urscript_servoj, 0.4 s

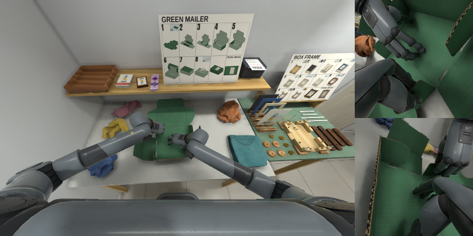R joints 10 32 -54 106 30 -47 -6, 425 -1 15, 2 3 -100, 47 88 3, 96, tips 16 -15 121, 29 104 124, 6 108 123, -18 108 121. L joints 21 48 -53 110 38 -54 -43, 510 136 60, 42 27 -86, -2 95 30, 0, tips 17 -40 123, 24 -55 125, 6 -52 124, -13 -48 120. Torso joints 768. Base. Head 0 53. Camera 123 0 714, 60 0 -80, 0 -100 0
servoj([0.1831, 0.5505, -0.9477, 1.8578, 0.5197, -0.8257, -0.0994]) # right
rq_move(0) # right
set_thumb([0.016, -0.015, 0.121]) # right
set_index([0.029, 0.104, 0.124]) # right
set_middle([0.006, 0.108, 0.123]) # right
set_ring([-0.018, 0.108, 0.121]) # right
servoj([0.3589, 0.8309, -0.9241, 1.9271, 0.6644, -0.9375, -0.7439]) # left
rq_move(255) # left
set_thumb([0.017, -0.040, 0.123]) # left
set_index([0.024, -0.055, 0.125]) # left
set_middle([0.006, -0.052, 0.124]) # left
set_ring([-0.013, -0.048, 0.120]) # left
set_torso([0.768])
set_base([0.000, 0.000, 0.0000])
set_head([-0.0001, 0.9256])

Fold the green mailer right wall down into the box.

servoj([0.1900, 0.5394, -0.9516, 1.8258, 0.5173, -0.8399, -0.0909]) # right
rq_move(15) # right
set_thumb([0.017, -0.012, 0.123]) # right
set_index([0.029, 0.106, 0.124]) # right
set_middle([0.006, 0.107, 0.125]) # right
set_ring([-0.018, 0.108, 0.120]) # right
servoj([0.2250, 0.8468, -0.9736, 2.0066, 0.3577, -0.8575, -0.6917]) # left
set_thumb([0.022, -0.073, 0.105]) # left
set_index([0.022, -0.031, 0.113]) # left
set_middle([0.006, -0.044, 0.120]) # left
set_ring([-0.012, -0.044, 0.119]) # left
set_base([0.000, 0.000, -0.0003])
